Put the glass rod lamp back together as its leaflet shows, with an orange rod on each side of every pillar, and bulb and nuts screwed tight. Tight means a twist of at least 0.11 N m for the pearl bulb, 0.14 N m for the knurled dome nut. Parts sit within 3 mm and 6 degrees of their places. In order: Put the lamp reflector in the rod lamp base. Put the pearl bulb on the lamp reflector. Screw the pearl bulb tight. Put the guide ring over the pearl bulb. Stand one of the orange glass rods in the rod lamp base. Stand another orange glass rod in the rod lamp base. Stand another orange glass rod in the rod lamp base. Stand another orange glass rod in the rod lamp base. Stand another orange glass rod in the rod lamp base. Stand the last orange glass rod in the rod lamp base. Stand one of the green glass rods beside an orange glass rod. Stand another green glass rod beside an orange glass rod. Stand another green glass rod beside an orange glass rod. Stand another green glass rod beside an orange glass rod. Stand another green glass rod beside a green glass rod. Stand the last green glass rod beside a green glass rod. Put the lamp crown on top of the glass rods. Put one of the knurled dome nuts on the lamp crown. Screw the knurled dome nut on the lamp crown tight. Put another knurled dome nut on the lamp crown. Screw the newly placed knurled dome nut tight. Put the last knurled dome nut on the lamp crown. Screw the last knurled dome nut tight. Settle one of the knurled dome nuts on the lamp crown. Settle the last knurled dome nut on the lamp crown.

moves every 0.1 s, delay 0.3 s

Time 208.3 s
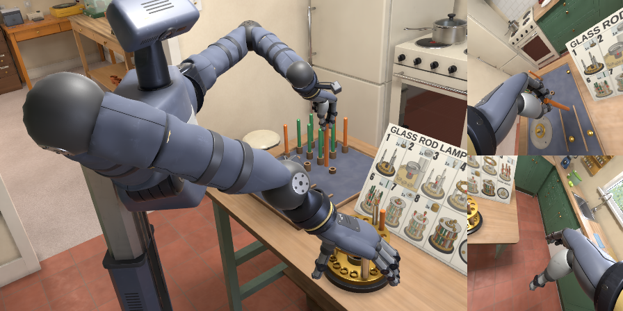C530 R534640384500600500600500496096t515488623i521606624m504606625r487607622l472604602e446549364 L555652544500600501431501427005t515464625i524444626m506445626r490458556l478458551e504592600

L508493456499497500500e523475455
L509495457e520478453
L511498456500498500500
L511499456500498500500e517495454
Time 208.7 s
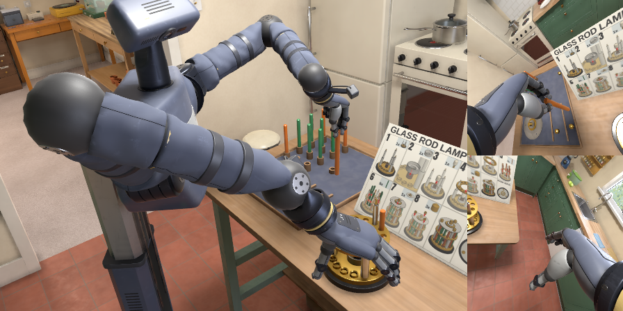C530 R534640384500600500600500496096t515488623i521606624m504606625r487607622l472604602e446549364 L560648524499600500434500425005t515464625i524444626m506445626r490458556l478458551e519586583

L510501457500498500500e511490453
L509501460500498500500
L507501462
L505503467499499500500
